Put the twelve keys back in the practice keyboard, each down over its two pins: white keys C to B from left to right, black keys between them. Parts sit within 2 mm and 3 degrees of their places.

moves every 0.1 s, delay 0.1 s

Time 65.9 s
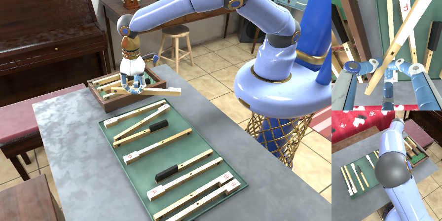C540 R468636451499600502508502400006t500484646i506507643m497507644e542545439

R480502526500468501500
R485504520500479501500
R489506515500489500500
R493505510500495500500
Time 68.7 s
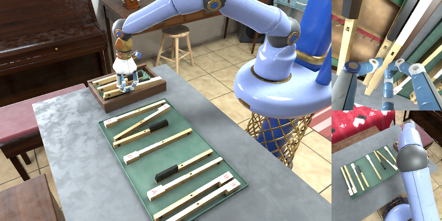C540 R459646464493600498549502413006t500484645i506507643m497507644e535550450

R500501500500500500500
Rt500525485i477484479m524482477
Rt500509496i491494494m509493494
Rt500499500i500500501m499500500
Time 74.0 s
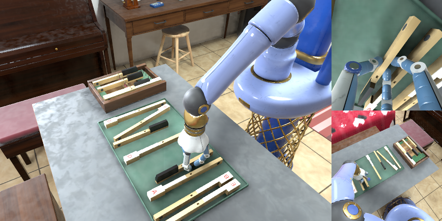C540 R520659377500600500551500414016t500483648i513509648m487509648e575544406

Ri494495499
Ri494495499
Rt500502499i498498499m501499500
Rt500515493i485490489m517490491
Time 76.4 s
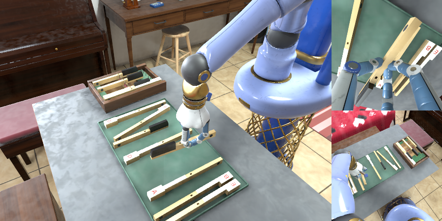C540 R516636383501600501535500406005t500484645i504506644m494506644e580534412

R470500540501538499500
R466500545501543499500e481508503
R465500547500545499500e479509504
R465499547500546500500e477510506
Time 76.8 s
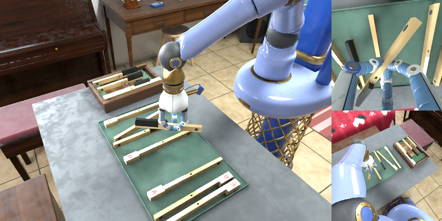C540 R502636402504600500473501404005t500484645i504506644m494506644e571536414

R465499548500546500500e476511507
R466499547500545500500e475512508
R465499547500545500500e473514509
R465500547500545500500e472516511
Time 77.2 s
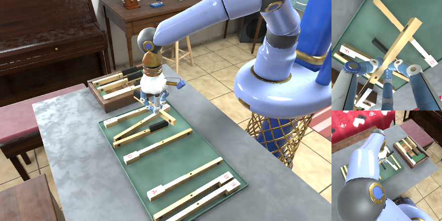C540 R487636423503600498417501444005t500484645i504506644m494506644e560542418

R466501547500546501500e471517513
R466500547500546501500e471519515
R466499547500545501500
R465499548500545501500
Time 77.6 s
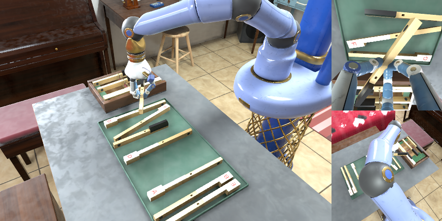C540 R472636444501600496401502511005t500484645i504506644m494506644e547551426

R466499546500545500500
R468500545500544500500
R471501540500539501500
R474501535500531502500e480521526
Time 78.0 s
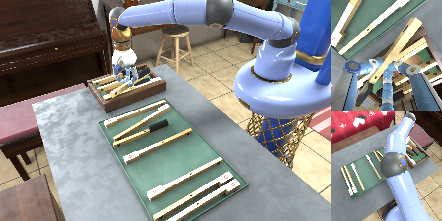C540 R458636464499600496428502569005t500484645i504506644m494506644e535560439

R479503527500520501500
R484506520500511501500
R489506513
R494505506500501501500
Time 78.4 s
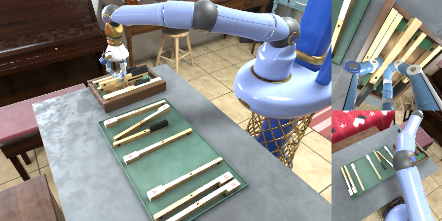C540 R451638474498600497444502583005t500484645i504506644m494506644e529567449

R498503502
hold
R500499500
hold
hold
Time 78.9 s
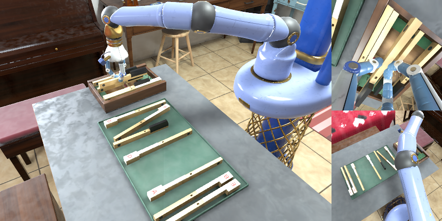C540 R451639474498600497444501583005t500484645i504506644m494506644e529568450

R500502500
R500504499499499499500
R500505499
R500506500
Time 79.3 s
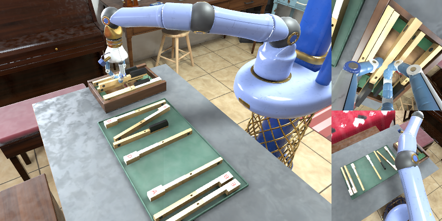C540 R450641474498600496444503582005t500484645i504506644m494506644e528569450

R500506500
R500505500
R500505500
R501505500
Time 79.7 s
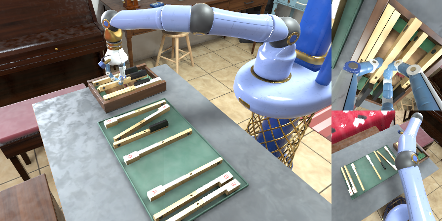C540 R450643474498600496444503582005t500484645i504506644m494506644e528570450

R501504500
R501503500499500501500
R501503500499500502500
R501503501499500503500
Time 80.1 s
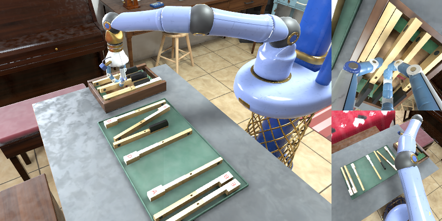C540 R451645474497600495444502582005t500484645i504506644m494506644e528570449

R501503501498500503500
R501503501498500502500
R501503501499500502500
R500502500499500502500
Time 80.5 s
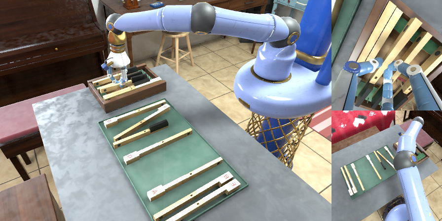C540 R451647474493599493443502582005t500484645i503506644m494506644e529568448

R501501500499500502500
hold
R500500500
hold
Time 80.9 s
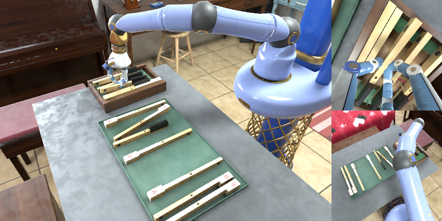C540 R451647474491599492443502582005t500484645i503506644m494506644e529567447

Rt500529482i471479470m528481472
Rt500514493i485489489m515490490
Rt500499500i500500501m501500500
Ri501500500m499500500
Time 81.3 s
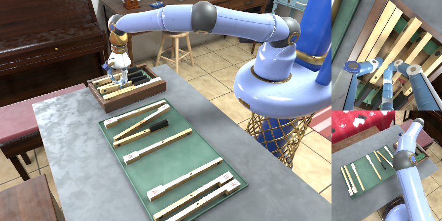C540 R451648474491599492443502582007t500483646i504507645m493506644e529568447

Rt500499499i501501499m499501499
Rt500499499i501501499m499501499
Rt500498499i502501499m498501499
Rt500494500i510504501m493503501
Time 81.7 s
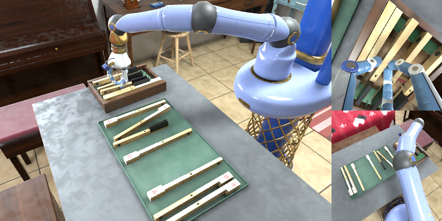C540 R451647474491599492443502582012t500480645i507508645m491508644e529568447

Rt500496501i511503501m491503502
Rt500499501i510502502
Rt500499501i507501501m494502501
R501495499m496501501
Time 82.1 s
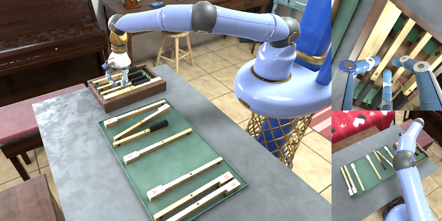C540 R451647474491599492443502582026t500478646i518511646m483511646e529568447

R501488499t500498501
R508482490t500500501
R517478478e515480475
R527484465501501499500e523479463
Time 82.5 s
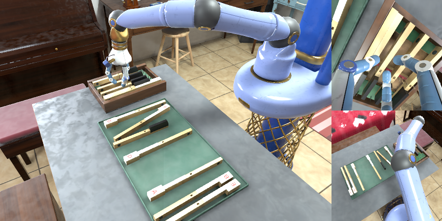C540 R455640469491599492443502582030t500477647i520511646m480511646e533561442

R535495455t500500499e529480457
R539501450501501498500e533483456
R540502449502501497500e535487459
R539504449502502497500e536490463
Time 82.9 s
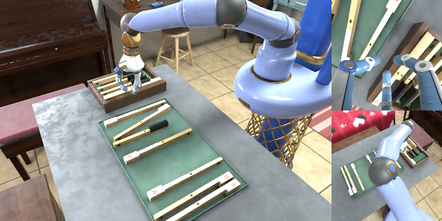C540 R470639448493600494445501583030t500477646i520511646m480511646e547553423

R539504448502502497500e536493466
R539504448502502496500e537495469
R540505449503501496500e537498472
R537510452502501497500e535502475
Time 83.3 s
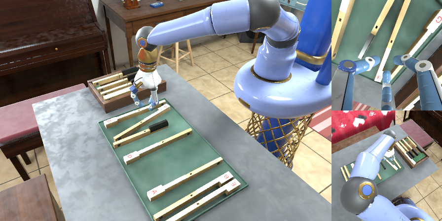C540 R487642426497600497447501585030t500477646i520511646m480511646e563551409

R535515454502502498500e531505478
R529517462501502498500e524508482
R522517472501501498500
R515514481
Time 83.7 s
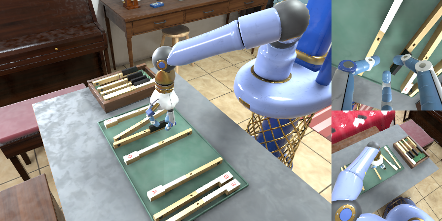C540 R500649409499600500449500586030t500477646i520511646m480511646e575554400

R509510488
R504505495
R501501499
hold
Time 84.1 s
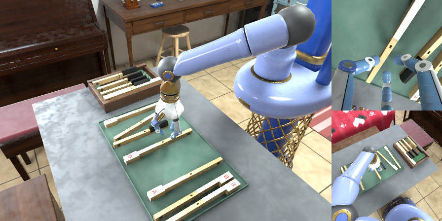C540 R502651405499600500449500586030t500477646i520511646m480511646e576555399

hold
R500505499
R500511498500500499500
R500513498
R500512500
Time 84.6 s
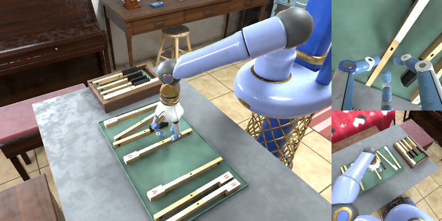C540 R502655405500600500449501586030t500477646i520511646m480511646e575557398

R501510501
R501507500
R500503500
hold
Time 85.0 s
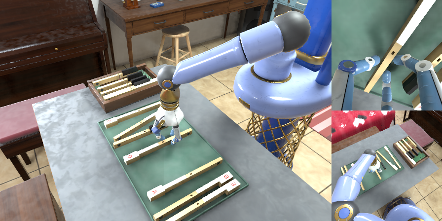C540 R503659405500600500449501586030t500477646i520511646m480511646e574559398

Rt500502500i498499500m502499500
Rt500504500i496498500m504498500
hold
Rt500504500i496498500m504498500
Rt500504500i496498500m504498500
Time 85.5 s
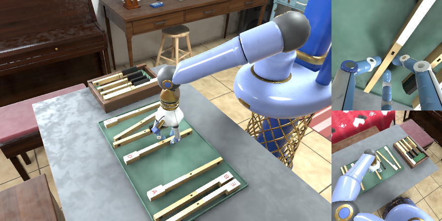C540 R503658405500600500449501586023t500480646i517510646m483510646e574558398

Rt500504500i496498500m504498500
Rt500499500i496497500m504497500
Ri501500500m504497500
Rm505496500
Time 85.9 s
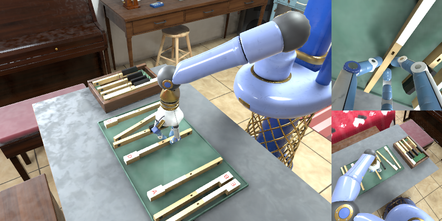C540 R503658405500600500449500586017t500481647i513508647m487508647e574558398

Rt500509496i491494495m508495495
Rt500522489i475485483m522487483
Rt500532480i465479469m531480469
Rt500533478i468479468m531479467
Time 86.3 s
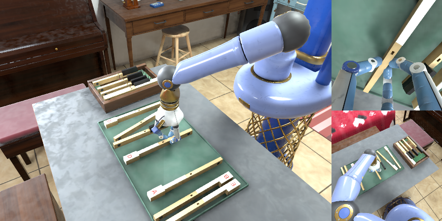C540 R503659405500600500449501586007t500483646i506506643m495506644e574558398

R500497500m530479469
R500493500i471479470
R500488500t500531479
R500482501
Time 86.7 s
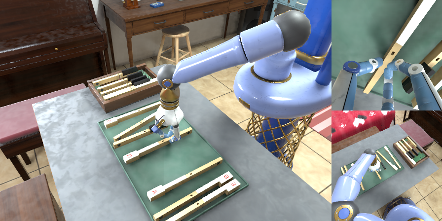C540 R503657405500600500449500586006t500484645i505507643m495507643e575557398

R500476501499500501500e507489502
R500471500
R501468500
R500468501
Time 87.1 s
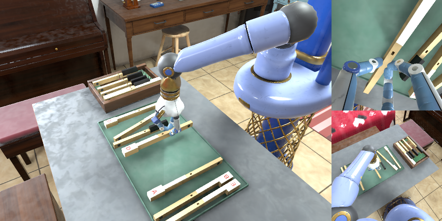C540 R503645405499600498449501586006t500484645i505507643m495507643e579550400

R500476500
R500485500
R500493500500500500500
R500497500
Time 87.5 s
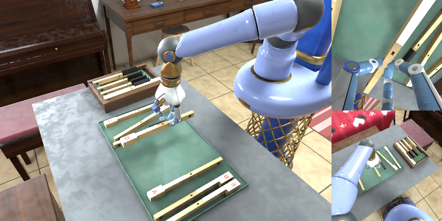C540 R503636405499600499449501586006t500484645i505507643m495507643e580547402

hold
hold
R497500503500495500500
R494500508500488500500
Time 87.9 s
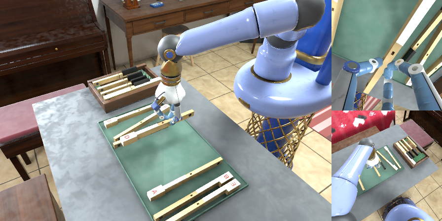C540 R503636405499600499448501585006t500484645i505507643m495506643e580546402

R489500515500478499500e485499507
R484499521500469498500e479499511
R479500527501461498500
R476500530501456499500
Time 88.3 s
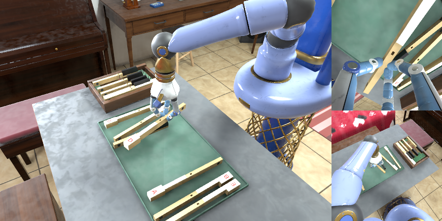C540 R497636413501600499420502560006t500484645i505507643m495507643e571546407

R476499531500454500500
R476499532500453500500e475496521
R476499531500453500500e476498521
R476500531500453501500e477498523
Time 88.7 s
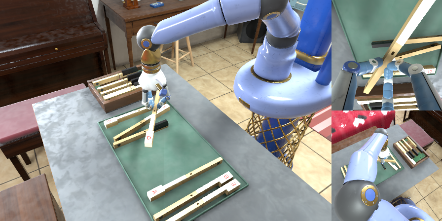C540 R487636427502600501400502493006t500484645i505507643m495507643e559544417

R476499532500453501500
R476499532500453501500
R476499531500453501500
R476499532500453500500e480503526
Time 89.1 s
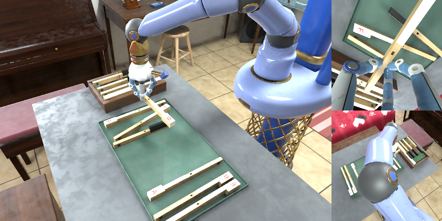C540 R476636441500600502429502429006t500484645i505507643m495507643e549543430

R476499531501453500500
R476500531500453501500
R477499530500454501500
R477499529500455501500
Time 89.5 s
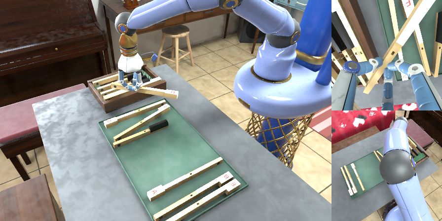C540 R466636455499600502493502400006t500484645i505507643m495506643e541546443

R479501526500460501500e485511524
R482502523500468501500
R487504518500479501500
R490505514500489500500
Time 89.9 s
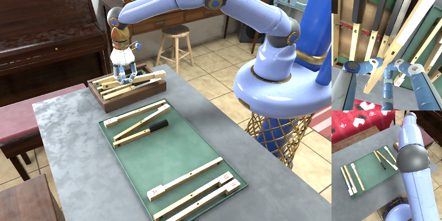C540 R457636466498600501547502412006t500484645i505507643m495507643e535551452

R493505509500495500500
R496504505
hold
hold
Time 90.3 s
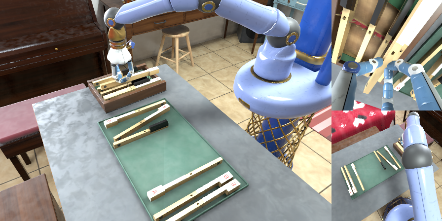C540 R455639470498600501553502415006t500484645i505507643m495506643e533553455

hold
R500501500
R500503499
R500505499501499499500
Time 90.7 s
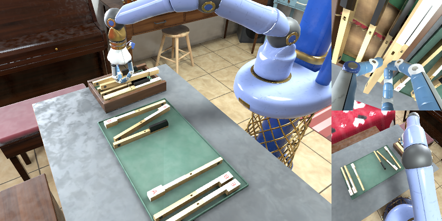C540 R455639469498600501553502415006t500484645i505507643m495506643e533554455

R500505499
R500505500500500499500
R500505500
R500505500
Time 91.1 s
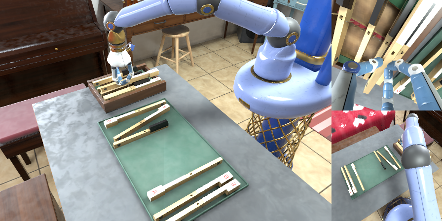C540 R455642469499600501553502415006t500484645i505507643m495506643e532556455

R500505500
R500505500
R500504500
R501503500499500501500
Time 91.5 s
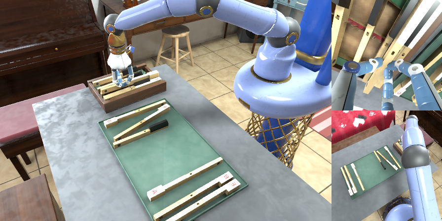C540 R454644469499600501553502415006t500484645i505507643m495506643e531557455

R501503500499500502500
R500503500499500503500
R501503500499500502500
R501502501499500502500
